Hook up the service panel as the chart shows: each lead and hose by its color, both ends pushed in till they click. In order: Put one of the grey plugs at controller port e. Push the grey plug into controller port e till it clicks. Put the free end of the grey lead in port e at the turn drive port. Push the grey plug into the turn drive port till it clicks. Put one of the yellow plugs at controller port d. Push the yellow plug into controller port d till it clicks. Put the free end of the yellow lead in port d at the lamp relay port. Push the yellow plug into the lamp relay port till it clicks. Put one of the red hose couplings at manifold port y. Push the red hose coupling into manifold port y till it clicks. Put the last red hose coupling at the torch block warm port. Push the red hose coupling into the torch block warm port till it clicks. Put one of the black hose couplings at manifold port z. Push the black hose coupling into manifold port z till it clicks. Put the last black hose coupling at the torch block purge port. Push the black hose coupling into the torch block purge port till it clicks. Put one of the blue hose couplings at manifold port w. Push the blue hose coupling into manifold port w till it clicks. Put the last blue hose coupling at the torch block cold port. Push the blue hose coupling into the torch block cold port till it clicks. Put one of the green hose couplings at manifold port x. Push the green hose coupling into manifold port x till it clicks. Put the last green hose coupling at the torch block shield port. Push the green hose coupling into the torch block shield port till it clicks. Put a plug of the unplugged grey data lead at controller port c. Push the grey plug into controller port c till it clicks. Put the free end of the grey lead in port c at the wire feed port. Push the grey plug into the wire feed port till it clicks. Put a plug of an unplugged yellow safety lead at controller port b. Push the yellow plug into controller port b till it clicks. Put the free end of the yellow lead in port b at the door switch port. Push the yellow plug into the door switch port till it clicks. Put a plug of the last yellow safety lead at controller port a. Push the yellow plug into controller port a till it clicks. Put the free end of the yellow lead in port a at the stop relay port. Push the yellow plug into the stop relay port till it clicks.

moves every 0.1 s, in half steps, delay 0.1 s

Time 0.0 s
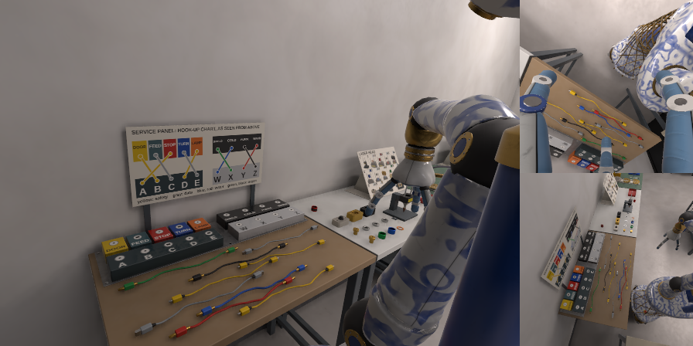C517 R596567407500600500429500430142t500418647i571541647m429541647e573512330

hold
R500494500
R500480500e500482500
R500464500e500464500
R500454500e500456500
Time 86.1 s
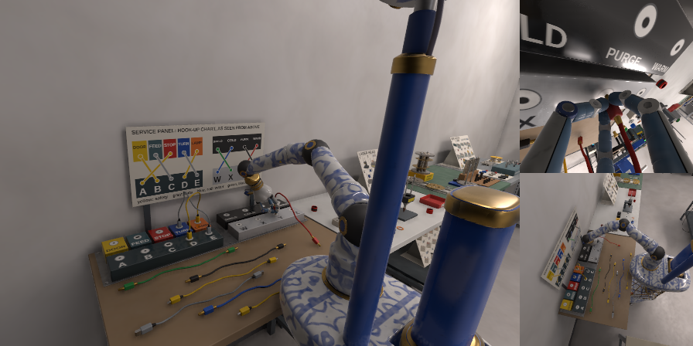C517 R524630543553582521572444540005t500495643i514504645m488504645e552548487

R498508506487500487500
R498508503492500487500m515496492
R503508499502500494500
R506506499504500501500
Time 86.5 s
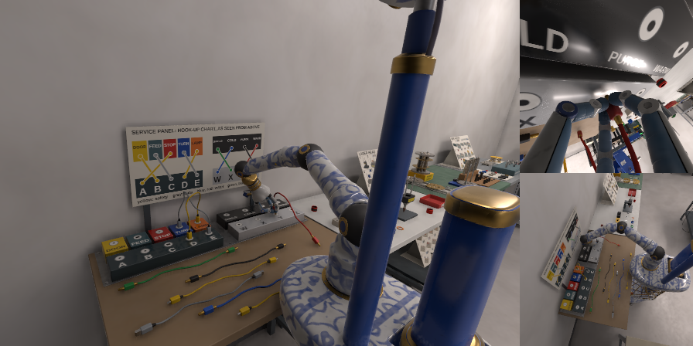C517 R523630543558579517568440542005t500495643i514504645m488504645e547552487

R504506501501500506500
R505506503496500507500
R505506503492500504500
hold
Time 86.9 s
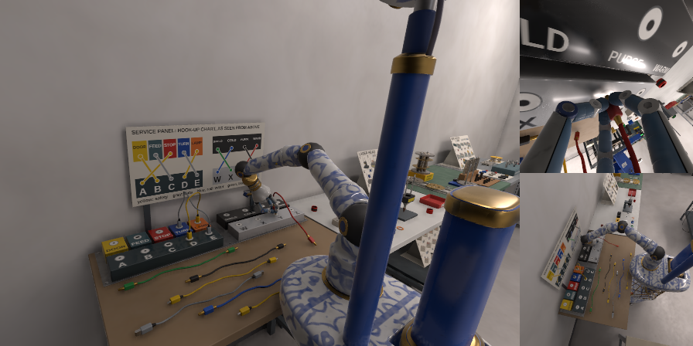C517 R524630543556581517570443542005t500495643i514504645m488504645e549552487

R504508501499500497500m516496493
R504508501502500497500
hold
hold
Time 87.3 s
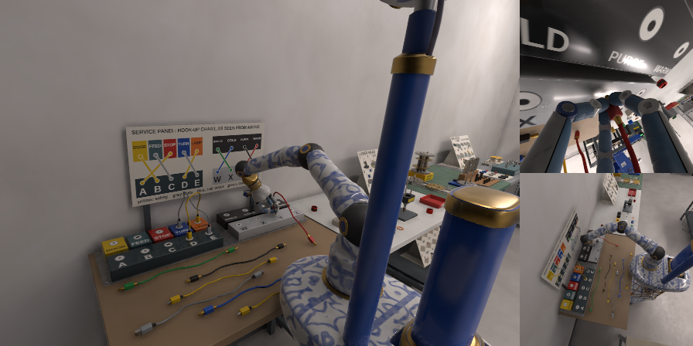C517 R523630543557581517570442542005t500495643i514504645m488504645e548552487

hold
R504504501m516497492
R504498501
R504492501
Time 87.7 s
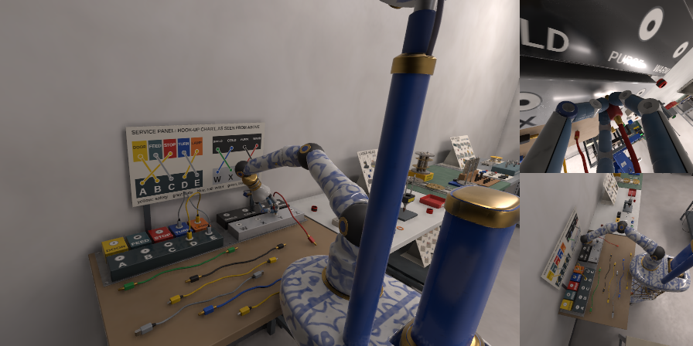C517 R524630543557580517570442542005t500495643i514504646m488504645e549551487

R502484501
R502482501
R500488500
R500494500
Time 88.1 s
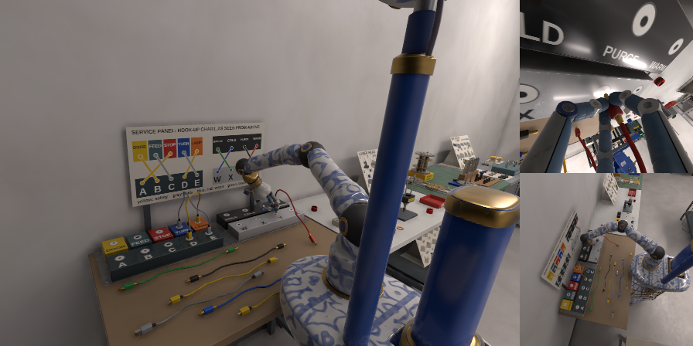C517 R524627544557581517570442542005t500495643i514504646m489504645e549550486

hold
hold
hold
hold
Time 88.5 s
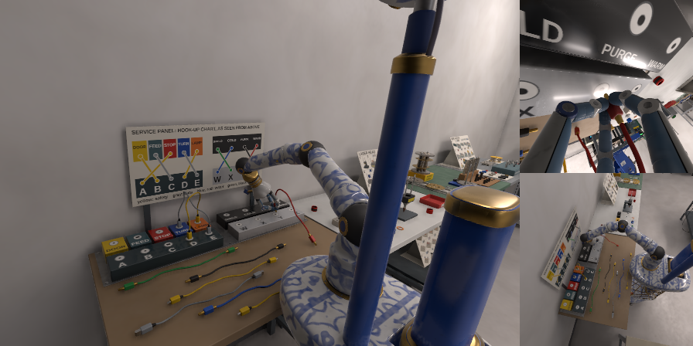C517 R524627544557581517570442542005t500495643i514504646m489504645e549550486

hold
R503502499502500508500m517497492
R507504497502502518500
R508502496503502524500i484497493
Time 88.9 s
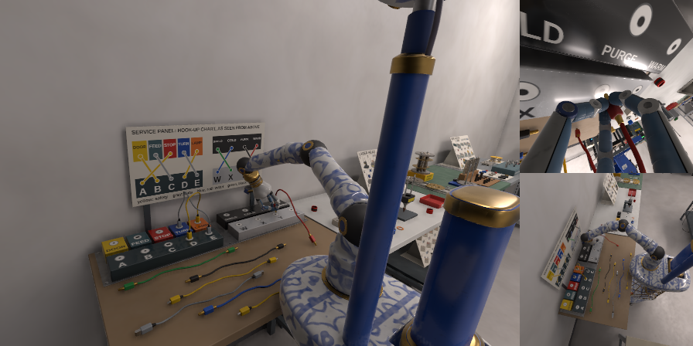C517 R525628543552584518573446541005t500495643i514504646m489504646e553547487

R505504496504500522500
R503508499501500513500
R502510501
R500512500499500502500
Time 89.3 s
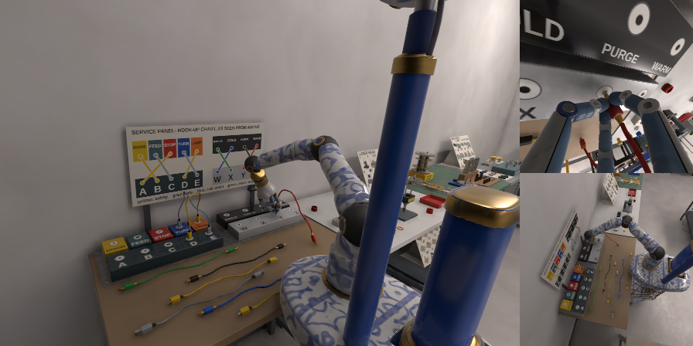C517 R525629543543588519579453541005t500495643i514505646m489505646e559545487

R500512500
R502516501
R503518499
R504518501
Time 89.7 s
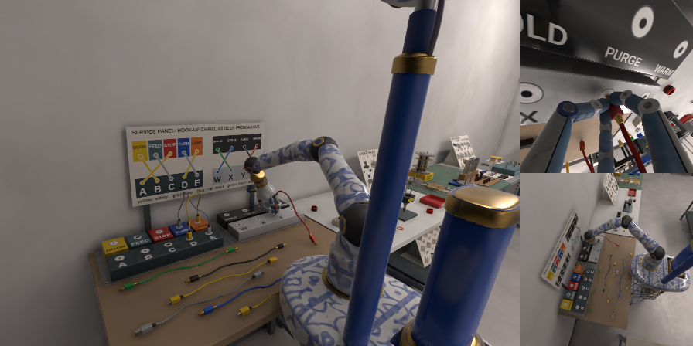C517 R524630543542589519579453541004t500497642i515505646m489505645e559545487

Rt500502499i483497492
hold
hold
Rt500501500
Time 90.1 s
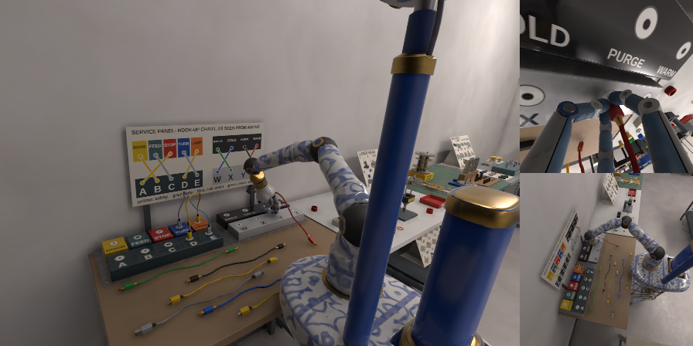C517 R524631543542589519579454541004t500497642i515504646m490505645e559546487

R507510504494500498500
R506510506484500494500
R506512506484500492500i482498492
R505512503496500492500
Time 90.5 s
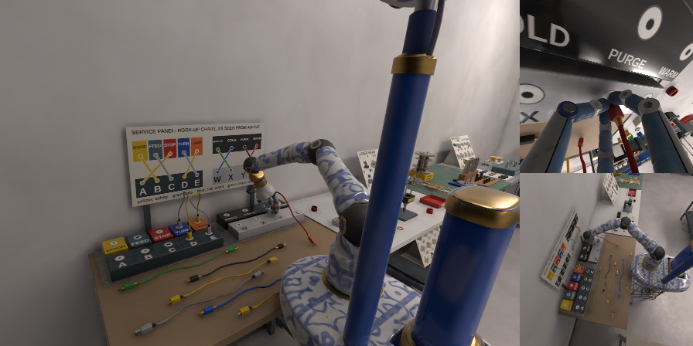C517 R524631543545588513577454544004t500496643i514504646m489504645e556549488

R506512502504500498500
R509512501504500505500
R509510501500500507500
R509510504496500507500m516498493
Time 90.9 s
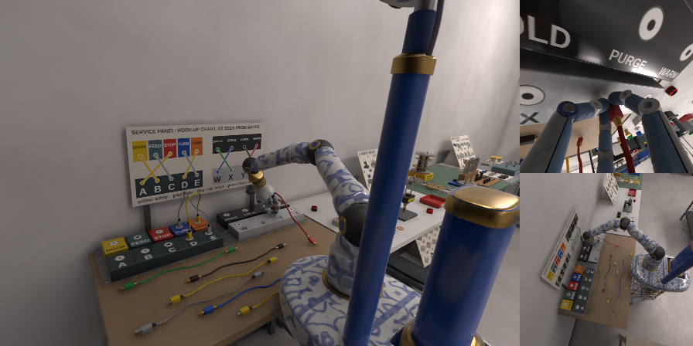C517 R524631543544589515578454543004t500496643i514504646m489504645e557548487

R508512506493502503500
R507512504497502498500
R505514503501500496500
hold
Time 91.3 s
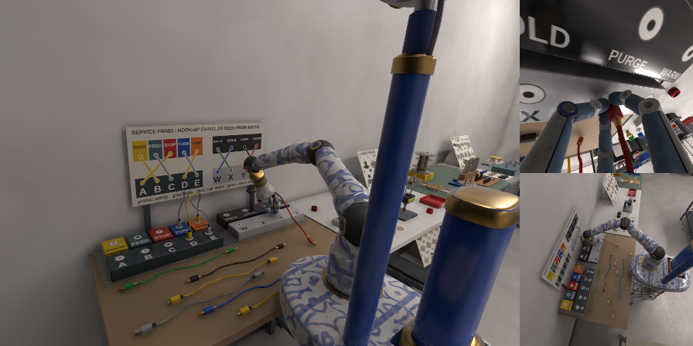C517 R524631543544589514578455544004t500496643i514504646m489504645e556549488

hold
hold
R508508503t500501500
R508504503
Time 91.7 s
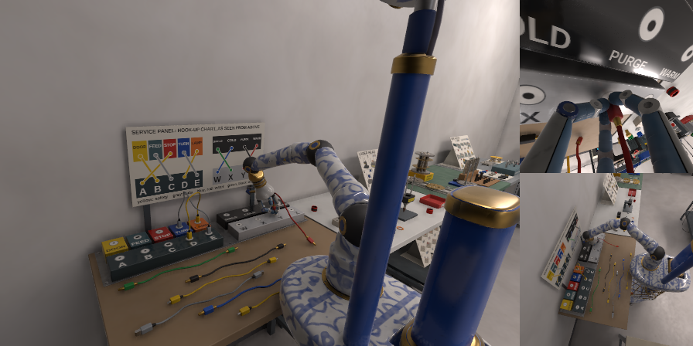C517 R524631543544589514578455543004t500496643i514504646m489504645e556549488

R508496503
R508488503t500501499m517498492
R503486502
R500488500i482498492
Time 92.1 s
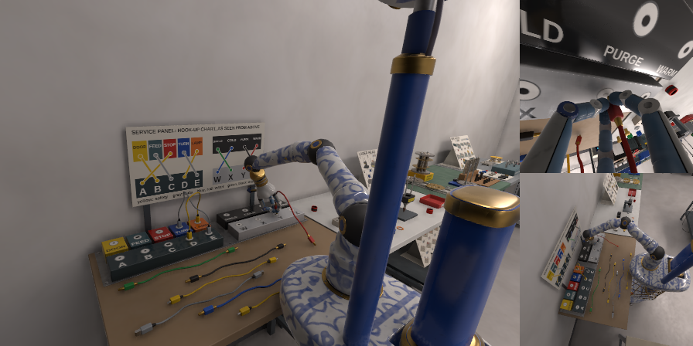C517 R525629544544589513578455543005t500496643i514505646m489505646e557547487

hold
R500498500
hold
hold
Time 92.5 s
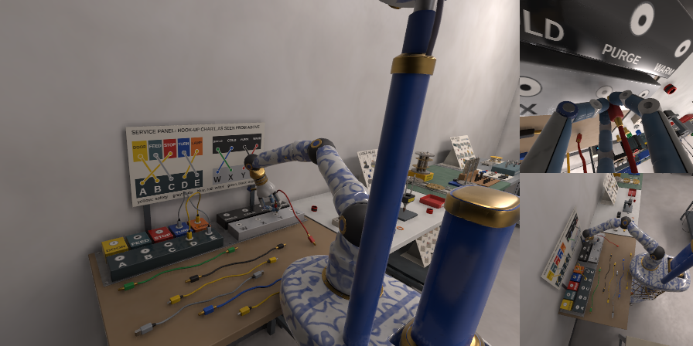C517 R525628543544589513578455544005t500496643i514505646m489505646e557547487

hold
hold
hold
R499490494498500503500
